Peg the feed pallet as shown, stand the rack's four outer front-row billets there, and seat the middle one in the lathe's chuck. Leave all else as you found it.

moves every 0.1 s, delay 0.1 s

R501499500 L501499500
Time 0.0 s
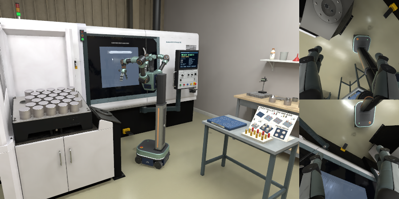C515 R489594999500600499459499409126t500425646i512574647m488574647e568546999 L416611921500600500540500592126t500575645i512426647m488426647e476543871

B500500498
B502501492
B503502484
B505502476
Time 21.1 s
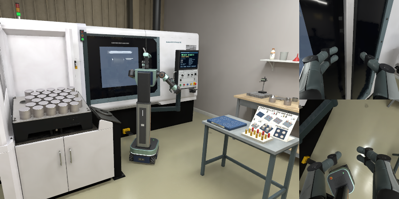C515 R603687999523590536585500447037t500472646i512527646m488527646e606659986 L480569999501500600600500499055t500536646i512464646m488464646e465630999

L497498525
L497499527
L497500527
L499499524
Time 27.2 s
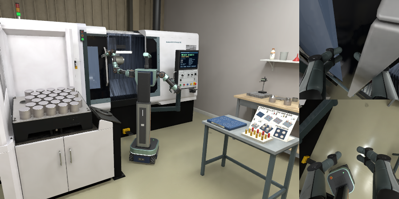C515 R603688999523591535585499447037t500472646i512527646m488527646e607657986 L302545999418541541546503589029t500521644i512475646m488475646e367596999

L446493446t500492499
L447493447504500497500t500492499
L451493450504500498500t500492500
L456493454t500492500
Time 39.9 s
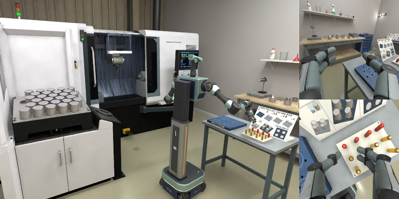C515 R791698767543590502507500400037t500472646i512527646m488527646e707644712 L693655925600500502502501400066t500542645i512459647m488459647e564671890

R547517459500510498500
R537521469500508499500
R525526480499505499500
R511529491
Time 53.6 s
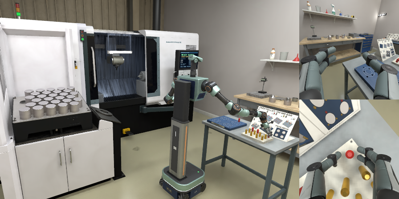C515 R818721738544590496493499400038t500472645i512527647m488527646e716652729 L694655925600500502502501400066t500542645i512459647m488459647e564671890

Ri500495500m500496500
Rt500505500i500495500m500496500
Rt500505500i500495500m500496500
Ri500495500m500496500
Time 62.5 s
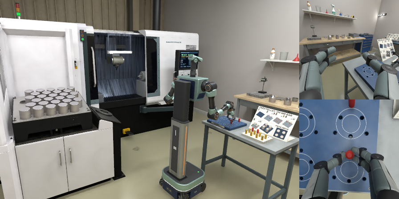C515 R755717828529593522559501419011t500485645i512513646m488513646e677681768 L693655925600500502502501400066t500542645i512459647m488459647e564671890

R499505499
R499505499
R499504499
R499503499
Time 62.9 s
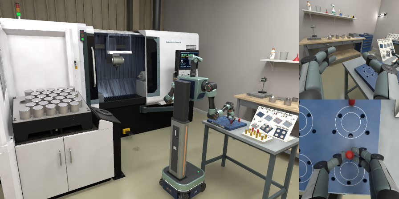C515 R755720828529593522559501419011t500485645i512513646m488513646e677681768 L693655925600500502502501400066t500542645i512459647m488459647e564671890

hold
hold
R500499499
hold
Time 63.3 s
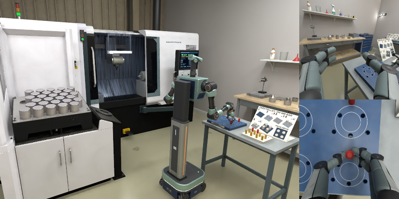C515 R755720828530593522559501419011t500485645i512513646m488513646e677681768 L693655925600500502502501400066t500542645i512459647m488459647e564671890

hold
R499499499
hold
hold
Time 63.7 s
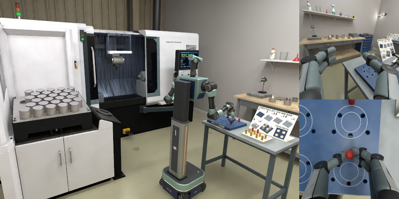C515 R755720828529593522559501419011t500485645i512513646m488513646e677681768 L693655925600500502502501400066t500542645i512459647m488459647e564671890

Rt500504499i500496499m500498500
Rt500499500i500499500m500499500
Rt500498500i500501500m500501500
Rt500497500i500503500m500503500
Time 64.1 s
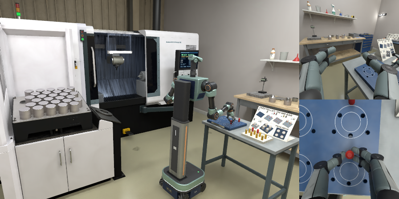C515 R755720828529593522559501419013t500484646i512514646m488514646e677681768 L693655925600500502502501400066t500542645i512459647m488459647e564671890

Rt500497500i500504500m500505500
Rt500492500i500509500m500509500
Rt500490500i500511500m500511500
hold
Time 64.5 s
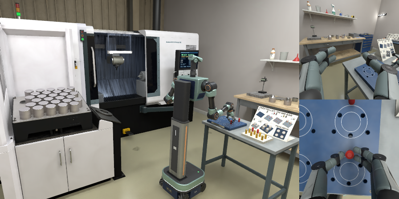C515 R755720828529593522559501419025t500478646i512520646m488520646e677681768 L693655925600500502502501400066t500542645i512459647m488459647e564671890

hold
hold
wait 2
R499493499
R499481500
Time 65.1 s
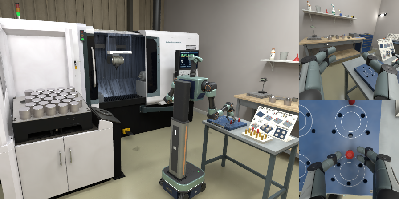C515 R755720828529593522559501419038t500472646i512527647m488527646e677681768 L693655925600500502502501400066t500542645i512459647m488459647e564671890

R504471495500498499500
R511466485501495499500
R521472471501491500500
R530486458501487500500
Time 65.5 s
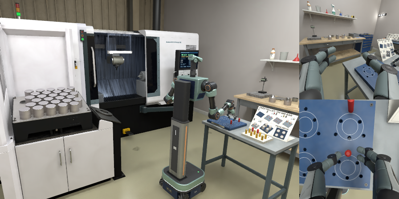C515 R757710826530593523561500421038t500472646i512527647m488527646e681681765 L693656926600500501502501400066t500542645i512459647m488459647e564671890

R537496449501484499500
R539499444502482499500
R540499442502481499500
R541498441502480499500
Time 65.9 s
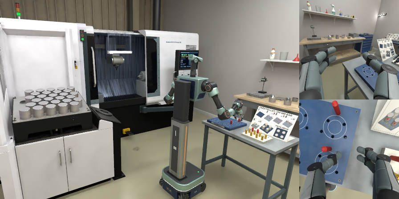C515 R771707807525592530576501435038t500472646i512527647m488527646e699670739 L694655925600500501501501400066t500542645i512459647m488459647e564671890

R540498443502481499500
R540497444502481498500
R540497445502481498500
R538498447502482498500
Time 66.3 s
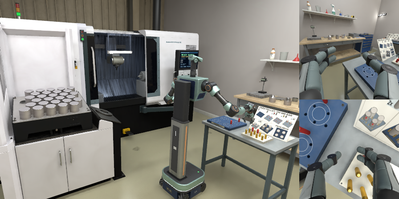C515 R788706784516591538591501459038t500472646i512527647m488527646e710652722 L693655925600500501501501400066t500542645i512459647m488459647e564671890

R533502451501484499500
R525511462500487499500
R516521475500491499500
R507527489
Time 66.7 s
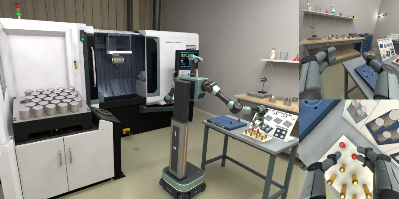C515 R802708764508590544598500480038t500472646i512527647m488527646e719647727 L694655925600500502502501400066t500542645i512459647m488459647e564671890

R501527497
R498523500
R498518500
hold
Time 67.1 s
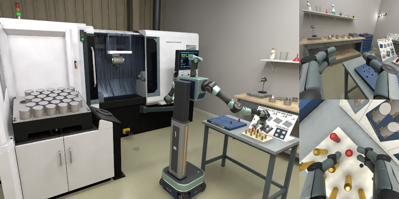C515 R804719761507590544599500484038t500472646i512527647m488527646e722648735 L694655925600500502502501400066t500542645i512459647m488459647e564671890

R499502501
R499499500
hold
R498498500500499500500t500506500i500495500m500496500
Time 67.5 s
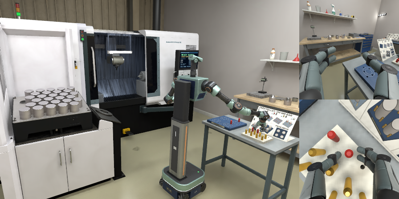C515 R804721762507590544599500484038t500472646i512527647m488527646e722649736 L694655925600500502502501400066t500542645i512459647m488459647e564671890

hold
Rt500506500i500495500m500496500
R499499500t500506500i500495500m500496500
Rt500506500i500495500m500496500
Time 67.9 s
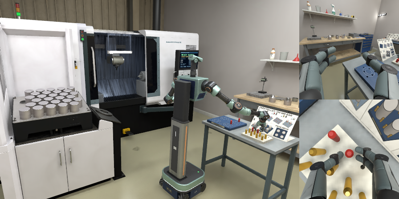C515 R804721762507590544599500485027t500478646i512522646m488523646e723649736 L694655925600500502502501400066t500542645i512459647m488459647e564671890

Rt500506500i500495500m500496500
Rt500506500i500495500m500496500
Rt500506499i500495500m500496500
Rt500501499i500495500m500496500
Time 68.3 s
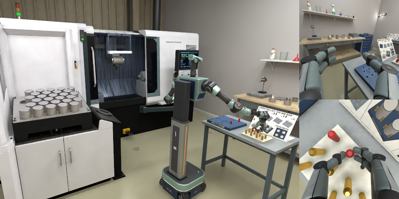C515 R804721762507590544599500484016t500485646i512517647m488519646e723649737 L694655925600500502502501400066t500542645i512459647m488459647e564671890

Ri500500499m500496501
Ri500500499m500496500
Rm500495500
Rt500500501m500495500
